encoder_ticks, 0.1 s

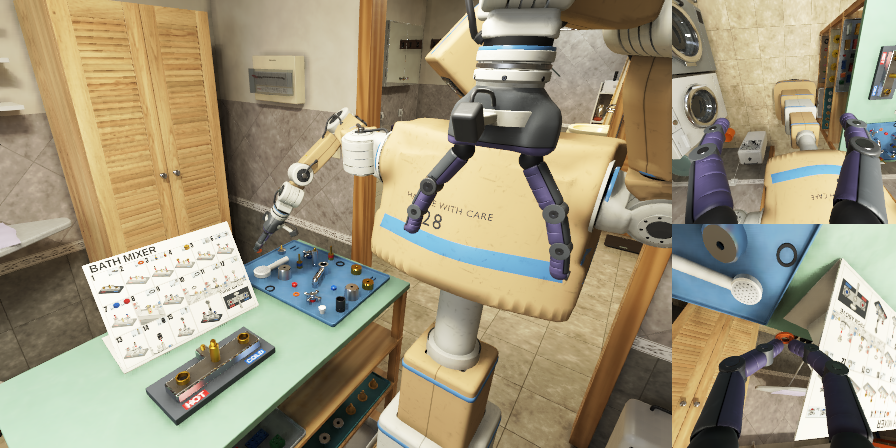R joints 82 138 -128 113 -17 -25 24, 29 -694 173, 23 -48 -85, 90 44 0, 5, tips 0 -9 146, 0 13 147. L joints 157 -11 -147 67 -56 85 -111, 386 120 594, 1 0 -100, 0 -100 0, 126, tips 0 75 146, 0 -74 147. Torso joints 667. Base. Camera 739 219 759, -71 -58 -40, -63 77 1
2980,3622,591,3334,1849,1759,2316,5,0,-9,146,0,13,147,3840,1925,377,2813,1413,3016,781,126,0,75,146,0,-74,147,667,0,0,2048

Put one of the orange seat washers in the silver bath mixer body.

2935,3594,622,3405,1841,1709,2366,0,0,-5,144,0,6,144,3839,1927,381,2816,1411,3011,782,126,0,75,146,0,-74,147,669,0,0,2048
